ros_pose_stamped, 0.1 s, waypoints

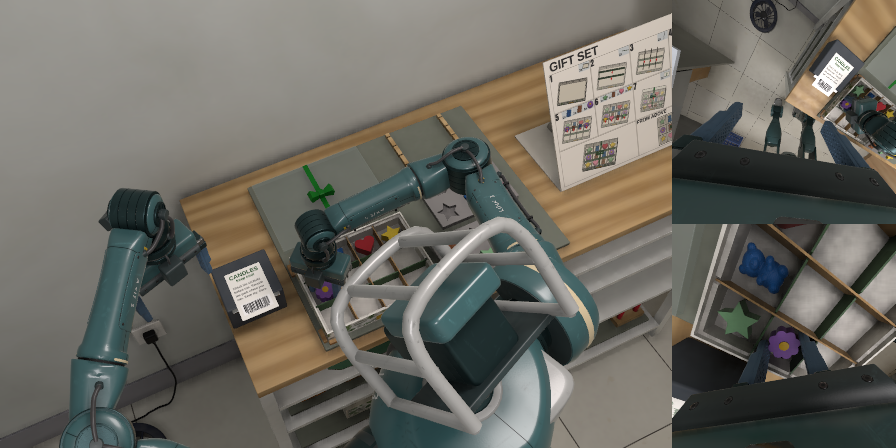R 445 -108 898, 0 0 -100, -90 -43 0, 41. L 477 158 1189, 0 0 -100, 0 -100 0, 110. Base. Camera -156 323 2147, 46 -36 -81, -69 -72 -7
right_pose: {position: {x: 0.4446, y: -0.1078, z: 0.8977}, orientation: {x: 0.845, y: -0.534, z: 0.000, w: 0.003}}
right_gripper: {position: 0.0411}
left_pose: {position: {x: 0.4773, y: 0.1583, z: 1.1889}, orientation: {x: 1.000, y: 0.001, z: 0.000, w: 0.000}}
left_gripper: {position: 0.1100}
base: {forward: 0.0000, left: 0.0000, turn_left: 0.000}

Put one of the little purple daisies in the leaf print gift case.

right_pose: {position: {x: 0.4454, y: -0.1083, z: 0.8985}, orientation: {x: 0.846, y: -0.533, z: -0.001, w: 0.002}}
right_gripper: {position: 0.0428}
base: {forward: 0.0001, left: 0.0001, turn_left: 0.000}
